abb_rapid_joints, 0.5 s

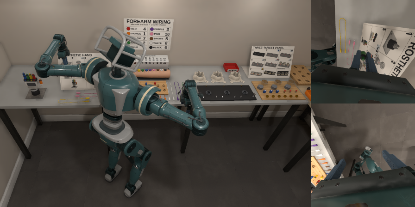R joints 92 91 -84 136 -85 95 -90, 290 -343 1023, 0 0 -100, -71 -70 0, 110. L joints 85 139 -76 110 -82 99 -79, 82 601 1063, 1 -1 -100, 78 63 0, 16. Torso joints 423. Base. Camera -728 -755 2120, 60 38 -71, 59 -81 6
T_ROB_R: MoveAbsJ [91.7,91.0,-84.1,135.6,-84.6,95.4,-89.8], vmax, fine, tool0;
T_ROB_R: g_MoveTo 110.0;
T_ROB_L: MoveAbsJ [85.0,139.3,-75.9,110.2,-82.1,98.7,-78.9], vmax, fine, tool0;
T_ROB_L: g_MoveTo 15.8;
Set_torso [423.2];
Set_base [0.0,0.0,0.0];

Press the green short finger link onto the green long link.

T_ROB_R: MoveAbsJ [91.8,91.0,-84.0,135.6,-84.5,95.5,-89.7], vmax, fine, tool0;
T_ROB_L: MoveAbsJ [84.8,142.1,-77.8,92.2,-85.4,98.7,-99.3], vmax, fine, tool0;
T_ROB_L: g_MoveTo 0.0;
Set_base [-0.2,0.1,0.0];
